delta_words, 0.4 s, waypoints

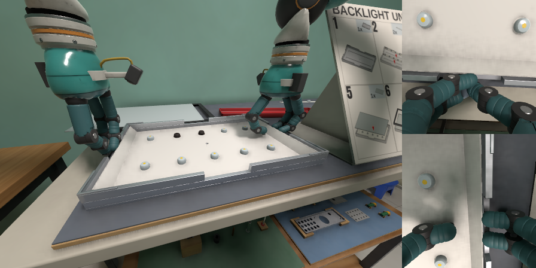R 166 139 291, 1 100 0, 97 -1 24, 25, tips 0 -21 129, 12 20 130, -12 20 130. L -171 124 208, 0 100 0, 24 0 -97, 0, tips 0 6 144, 12 1 144, -12 -13 146. Base. Head -14 26. Camera 980, 0 44 90, 100 0 0

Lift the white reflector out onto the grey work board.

R left 4 up 1 near 1 tipaway 0 close 2t500500500i500498501m500498501 L right 5 up 2 away 1 open 1t500487493i500507496m500516493
